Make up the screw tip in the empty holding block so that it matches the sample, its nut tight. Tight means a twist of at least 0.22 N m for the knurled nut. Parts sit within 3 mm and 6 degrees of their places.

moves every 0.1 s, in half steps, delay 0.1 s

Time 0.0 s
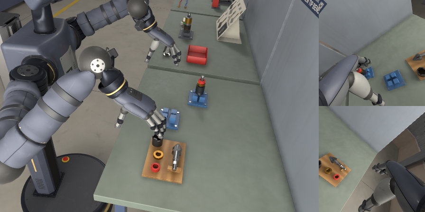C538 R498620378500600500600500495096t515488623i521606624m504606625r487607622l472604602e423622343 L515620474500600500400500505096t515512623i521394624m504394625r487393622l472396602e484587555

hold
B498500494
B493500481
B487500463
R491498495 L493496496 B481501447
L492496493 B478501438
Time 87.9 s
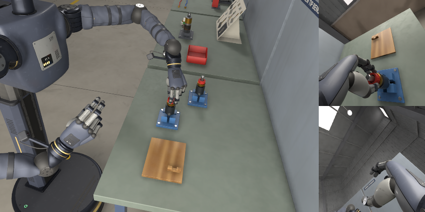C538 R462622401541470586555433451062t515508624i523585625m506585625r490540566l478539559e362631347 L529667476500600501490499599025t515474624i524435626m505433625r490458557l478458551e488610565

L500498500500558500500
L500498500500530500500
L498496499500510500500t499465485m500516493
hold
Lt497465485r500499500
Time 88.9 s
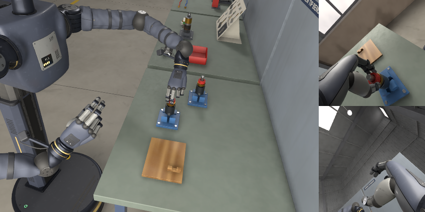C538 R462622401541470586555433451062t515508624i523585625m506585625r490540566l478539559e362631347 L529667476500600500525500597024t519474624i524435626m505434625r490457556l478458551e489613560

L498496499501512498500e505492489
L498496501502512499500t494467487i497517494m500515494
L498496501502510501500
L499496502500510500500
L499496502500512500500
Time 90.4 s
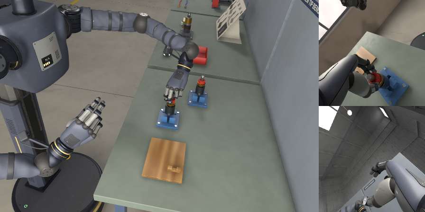C538 R462622401541470586555433451062t515508624i523585625m506585625r490540566l478539559e362631347 L530667476500600500549500587024t517474624i525434626m504434625r490457556l478458551e492614553

Lt491468487m502515494
hold
L498496499500500500500
L498496499500490500500t491469487m500514494
L498496501502488501500t495482495i498510497m500508497
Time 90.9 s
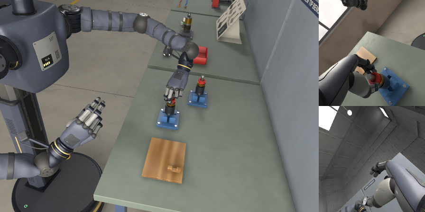C538 R462622401541470586555433451062t515508624i523585625m506585625r490540566l478539559e362631347 L530667476500600500546500589025t515474624i525434626m507434626r490457556l478458551e491614554

L498496501500494500500t500498500i500501500m500501500
L498496499t502501500i500498500m500499500
Lt501502500i500497500m500498500
Lt500503499i500497499m500497499
Lt499505499i499493499m500494499r500501502l500501501
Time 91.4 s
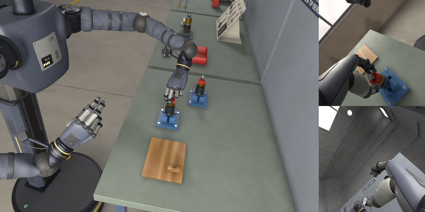C538 R462622401541470586555433451062t515508624i523585625m506585625r490540566l478539559e362631347 L529666476500600500543500590031t517477625i525432626m506431626r490457556l478458551e491614555

Lt499504500i499494500m500494500r500502503l501502503
Lt499502500i499497500m500497500r500503504l501503504
Lr500501506l501501505
Lt499499500
Lr500500504l500500502
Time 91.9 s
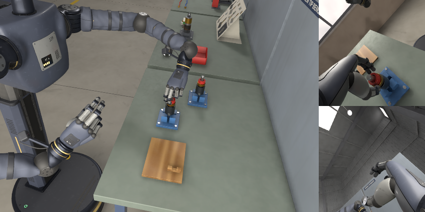C538 R462622401541470586555433451062t515508624i523585625m506585625r490540566l478539559e362631347 L529666476500600500543500590040t515481624i524426625m506426625r490460562l479461556e491613555

Ll500500502
Lr500500502
L500490500t500502500i500498500m500498500l500500502
L500468500r500500501
L496442501e501470504
L487420500e499458510
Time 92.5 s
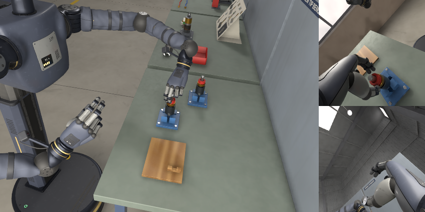C538 R462622401541470586555433451062t515508624i523585625m506585625r490540566l478539559e362631347 L529662476500600500543500590043t515482624i524424625m506424625r490460566l478461560e491610555

L470414502e494458519
L449426504
L443442504
L451458504
L468474503
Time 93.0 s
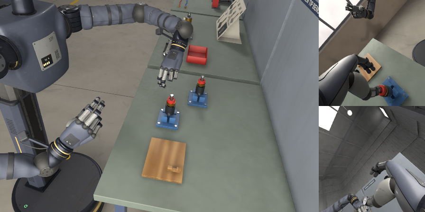C538 R462622401540470586555432451062t515508624i523585625m506585625r490540566l478539559e362631347 L518642477501600500543500590043t515482624i524424625m506424625r490460566l478461560e489602563

L487488500
hold
hold
hold
hold
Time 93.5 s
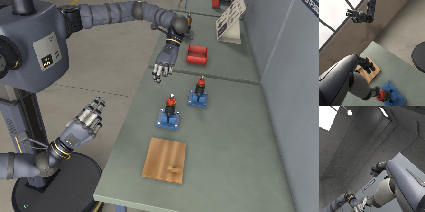C538 R462622401541470586555433451062t515508624i523585625m506585625r490540566l478539559e362631347 L516640477500600500543500590043t515482624i524424625m506424625r490460566l478461560e488602563

hold
hold
hold
hold
hold
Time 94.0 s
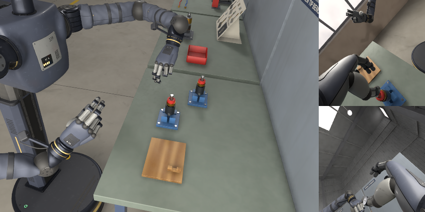C538 R462622401541470586555432451062t515508624i523585625m506585625r490540566l478539559e362631347 L516640477500600500543500590043t515482624i524424625m506424625r490460566l478461560e488602563

hold
hold
hold
hold
hold
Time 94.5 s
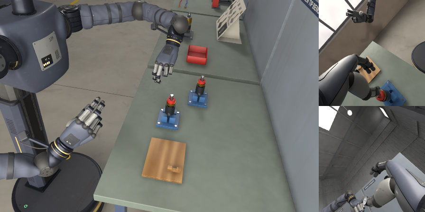C538 R462622401541470586555433451062t515508624i523585625m506585625r490540566l478539559e362631347 L516640477500600500543500590043t515482624i524424625m506424625r490460566l478461560e488602563

done
